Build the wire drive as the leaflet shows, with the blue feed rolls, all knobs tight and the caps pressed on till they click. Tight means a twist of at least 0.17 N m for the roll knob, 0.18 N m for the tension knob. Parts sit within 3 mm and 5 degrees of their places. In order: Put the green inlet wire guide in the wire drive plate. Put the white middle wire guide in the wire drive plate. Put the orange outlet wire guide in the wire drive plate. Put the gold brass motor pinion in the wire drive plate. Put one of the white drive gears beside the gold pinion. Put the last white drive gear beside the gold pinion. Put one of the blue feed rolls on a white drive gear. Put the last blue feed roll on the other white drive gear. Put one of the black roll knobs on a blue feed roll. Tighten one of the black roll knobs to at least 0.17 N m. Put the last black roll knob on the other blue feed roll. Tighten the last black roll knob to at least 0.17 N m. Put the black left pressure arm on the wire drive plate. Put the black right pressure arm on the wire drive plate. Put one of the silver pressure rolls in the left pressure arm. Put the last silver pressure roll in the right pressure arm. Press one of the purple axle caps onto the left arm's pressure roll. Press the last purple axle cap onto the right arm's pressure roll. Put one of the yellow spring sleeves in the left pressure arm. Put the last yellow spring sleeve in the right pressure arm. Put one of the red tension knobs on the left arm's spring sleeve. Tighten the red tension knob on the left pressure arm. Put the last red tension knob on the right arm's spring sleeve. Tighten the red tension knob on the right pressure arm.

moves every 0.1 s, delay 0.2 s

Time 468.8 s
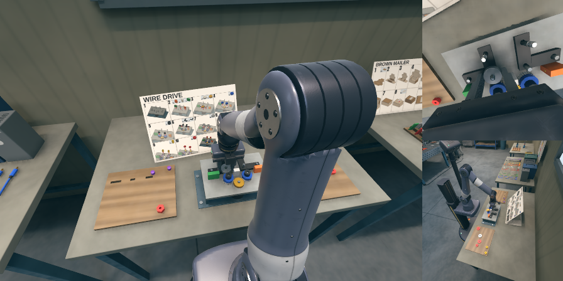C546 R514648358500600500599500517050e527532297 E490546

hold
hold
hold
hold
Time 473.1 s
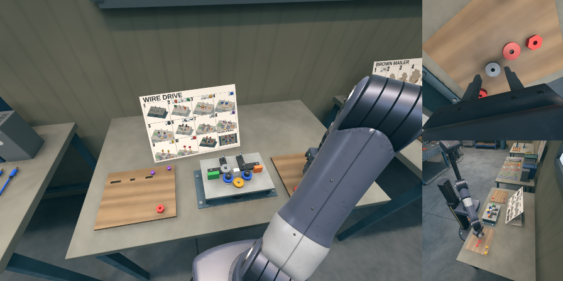C546 R604661359499600500599500490053e565545312 E490546

R499508500
R500504499
hold
R500500499
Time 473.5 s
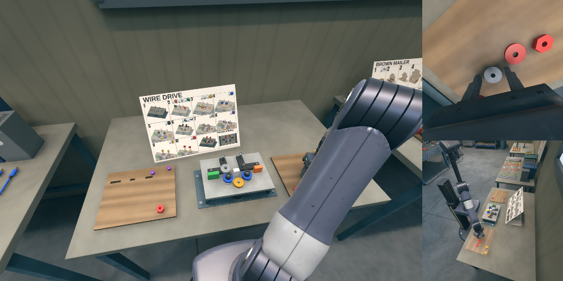C546 R604666360500600500599500490053e567547314 E490546

R499500500500500500460
R500500500500500500460
R500499500500500500460
R500499499500500500460
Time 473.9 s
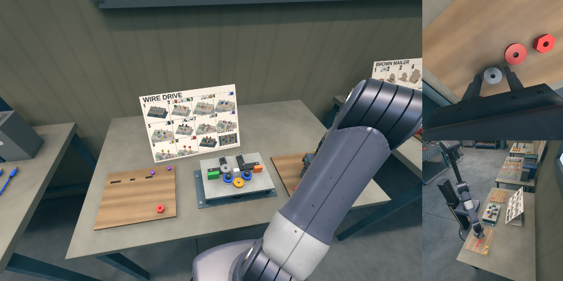C546 R604666360499600500599500490044e567547314 E490546

R499499499500500500490
R500499500500500500490
R500499500500500500490
hold
hold
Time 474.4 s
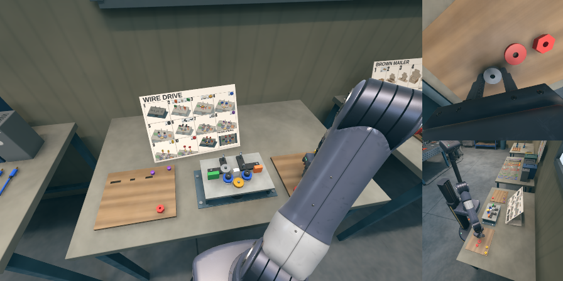C546 R604666360499600500599501490038e567547314 E490546

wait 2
R499494499
R498487499
R491476499
R483467499
R469464499
